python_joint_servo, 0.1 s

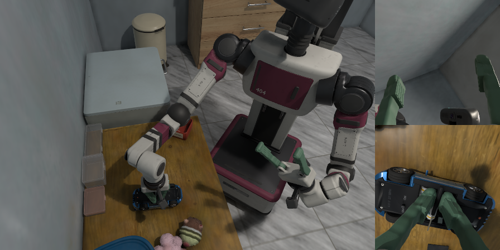R joints 47 18 57 -160 102 -36, 550 -200 55, 3 2 -100, 64 -77 0, 7. L joints 8 20 126 145 -40 38, 390 87 383, 18 -66 73, 22 75 62, 100. Torso joints 357. Camera 827 75 909, -56 -33 -76, -53 84 3
right.servo_j([0.819, 0.320, 0.998, -2.796, 1.780, -0.629])
right.gripper.move(0.007)
left.servo_j([0.148, 0.349, 2.202, 2.529, -0.700, 0.658])
left.gripper.move(0.100)
torso.move(0.357)

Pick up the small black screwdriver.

pass
